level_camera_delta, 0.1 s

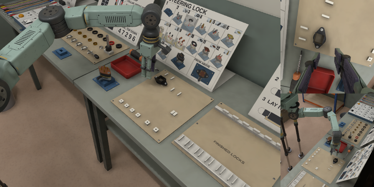R 42 617 811, 0 100 0, -52 0 -86, 42. Base. Camera 682, 0 68 73, 100 0 0

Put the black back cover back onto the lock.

R538511500501526500500 B500500500
